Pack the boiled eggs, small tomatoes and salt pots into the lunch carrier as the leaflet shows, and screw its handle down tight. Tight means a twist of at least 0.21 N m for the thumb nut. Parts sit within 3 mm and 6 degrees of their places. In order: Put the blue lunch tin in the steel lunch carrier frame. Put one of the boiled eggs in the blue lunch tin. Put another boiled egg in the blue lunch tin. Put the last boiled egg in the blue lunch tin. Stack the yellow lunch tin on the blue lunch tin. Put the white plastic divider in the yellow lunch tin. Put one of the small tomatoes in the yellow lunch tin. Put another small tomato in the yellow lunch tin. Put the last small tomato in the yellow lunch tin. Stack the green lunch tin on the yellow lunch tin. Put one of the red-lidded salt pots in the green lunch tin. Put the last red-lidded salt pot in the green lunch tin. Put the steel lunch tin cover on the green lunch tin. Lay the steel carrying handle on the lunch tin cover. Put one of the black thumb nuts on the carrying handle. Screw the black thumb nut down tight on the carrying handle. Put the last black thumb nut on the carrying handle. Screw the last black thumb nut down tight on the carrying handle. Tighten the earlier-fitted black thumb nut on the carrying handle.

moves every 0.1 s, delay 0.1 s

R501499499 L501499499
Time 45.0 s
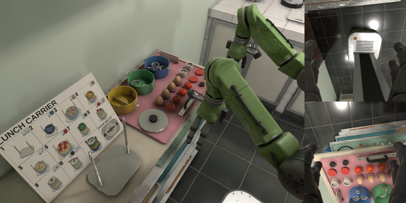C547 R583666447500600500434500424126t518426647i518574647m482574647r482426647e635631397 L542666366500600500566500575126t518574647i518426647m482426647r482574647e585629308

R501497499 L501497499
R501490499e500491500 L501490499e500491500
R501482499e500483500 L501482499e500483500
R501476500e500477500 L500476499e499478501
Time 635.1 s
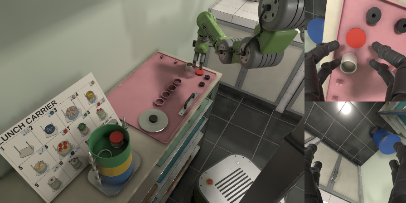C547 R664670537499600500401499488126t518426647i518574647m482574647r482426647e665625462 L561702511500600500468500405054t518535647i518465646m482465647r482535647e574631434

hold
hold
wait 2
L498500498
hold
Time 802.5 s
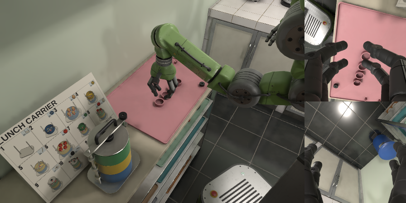C547 R667670517499600500401499488126t518426647i518574647m482574647r482426647e668626442 L508669418501600499406501535026t519521647i518479646m482479647r482521647e569628379

L527515529501482500500
L527514529501481500500
L526514530501481500500
L526515530501482500500
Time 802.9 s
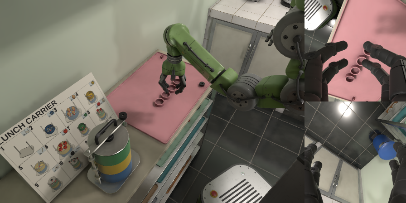C547 R667670517499600500401499488126t518426647i518574647m482574647r482426647e668626442 L519676431501600499400501509026t519521647i518479646m482479647r482521647e572635381

L527515530501482500500
L527515529501481500500
L526514529501481500500
L526514529501481500500
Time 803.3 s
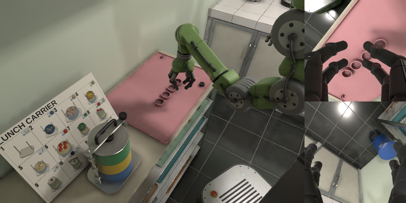C547 R667670517499600500401499488126t518426647i518574647m482574647r482426647e668626442 L529682444500600499402500483026t519521647i518479646m482479647r482521647e573641385

L527514530501482500500
L528514529501482500500e503503512
Re500498501 L528514529501481500500e504503514
L528515529501481500500
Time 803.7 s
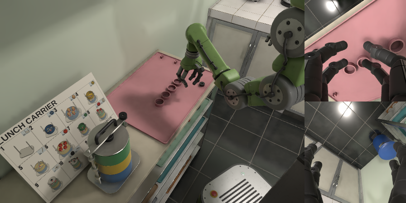C547 R667670517499600500401499488126t518426647i518574647m482574647r482426647e668626442 L540688457500600499410499457026t519521647i518479646m482479647r482521647e574644390

L528516530501482500500
L527515530501482500500
L526515530501481499500
L525514529502482499500
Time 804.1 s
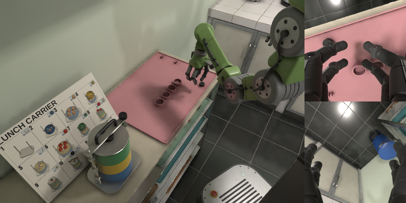C547 R667670517499600500401499488126t518426647i518574647m482574647r482426647e668626442 L552695470499600499424499435026t519521647i518479646m482479647r482521647e575645398

L524513527502484500500
L520511521501487500500
L514507514501490500500
L506503506501494500500
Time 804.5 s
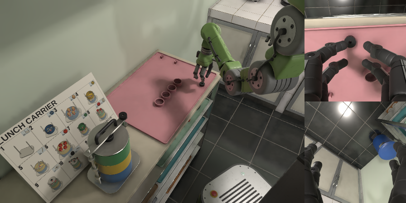C547 R667670517499600500401499488126t518426647i518574647m482574647r482426647e668626442 L562701481499600499441499419026t519521647i518479646m482479647r482521647e577644406

hold
hold
L499500498
L500501498
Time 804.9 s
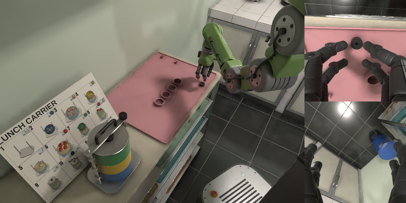C547 R667670517499600500401499488126t518426647i518574647m482574647r482426647e668626442 L563702483499600500445500416026t519521647i518479646m482479647r482521647e578644407

L499509496501501499500
L499518495
L499525495
L499525498
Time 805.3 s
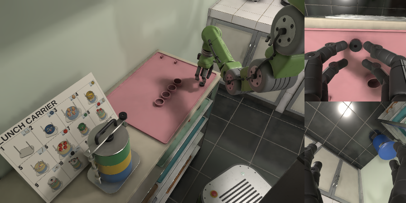C547 R667670517499600500401499488126t518426647i518574647m482574647r482426647e669626442 L563706482500600500445501417026t519521647i518479646m482479647r482521647e578645406

L499520499
L500513499
hold
L500501498
